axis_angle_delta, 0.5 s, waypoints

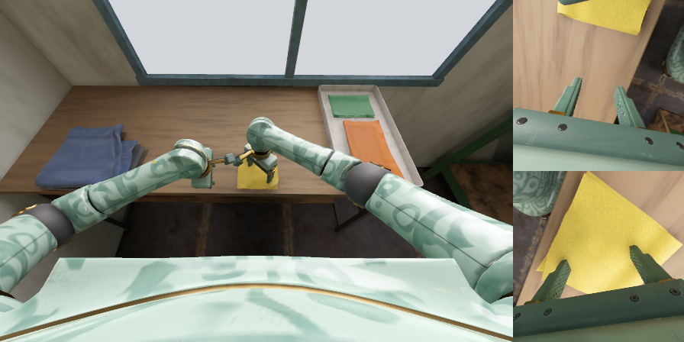R 466 -11 795, -2 1 -100, 71 70 -1, 90. L 425 152 850, 34 -2 -94, -94 0 -34, 50. Base. Head 0 60. Camera 115 0 1408, 50 0 -87, 0 -100 0

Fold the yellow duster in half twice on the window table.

right position: -0.6 -0.2 -0.2; rotation: -0.01 0.00 -1.00 10.2; gripper: 9.0
left position: 0.0 0.0 0.0
base: 0.0 0.0 0.0
